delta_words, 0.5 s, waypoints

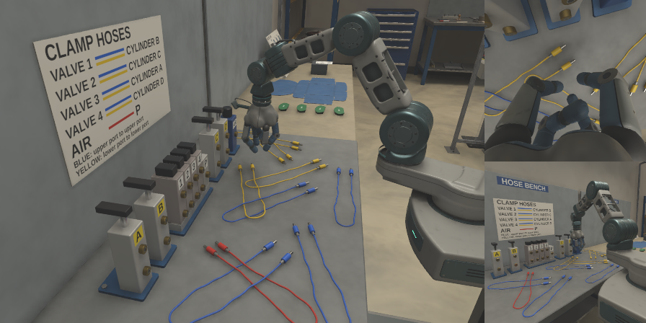R 57 509 1073, 0 100 8, 96 -2 28, 17, tips 0 -18 158, 41 0 158, 0 18 157, 23 0 99. Base. Camera 606, 0 46 89, 100 1 0

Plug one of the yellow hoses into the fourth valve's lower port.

R left 24 down 50 away 4 cw 11 tipleft 1 open 1t500500500i500500500m500500500r500500500 B500500500
